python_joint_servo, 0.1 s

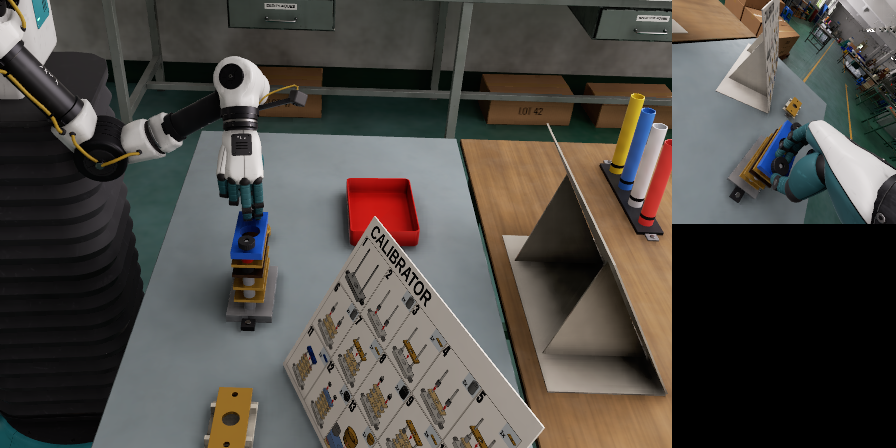R joints 25 -6 94 -47 -112 71, 455 -300 965, 0 0 -100, 2 -100 0, 21, tips 15 27 124, 24 63 125, 6 63 125, -10 41 65, -21 39 59. Torso joints 400. Base. Camera 498 -1347 1683, 8 81 -58, 100 -8 3
arm.servo_j([0.440, -0.103, 1.648, -0.814, -1.950, 1.232])
arm.gripper.move(0.021)
arm.move_thumb(0.015, 0.027, 0.124)
arm.move_index(0.024, 0.063, 0.125)
arm.move_middle(0.006, 0.063, 0.125)
arm.move_ring(-0.010, 0.041, 0.065)
arm.move_little(-0.021, 0.039, 0.059)
torso.move(0.400)
base.move(0.000, 0.000, 0.000)

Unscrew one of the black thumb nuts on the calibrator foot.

arm.servo_j([0.432, -0.100, 1.663, -0.804, -1.936, 1.201])
arm.gripper.move(0.005)
arm.move_thumb(0.016, 0.048, 0.118)
arm.move_index(0.022, 0.052, 0.122)
arm.move_middle(0.006, 0.056, 0.121)
arm.move_ring(-0.010, 0.041, 0.063)
arm.move_little(-0.020, 0.039, 0.056)
base.move(0.000, 0.000, 0.001)
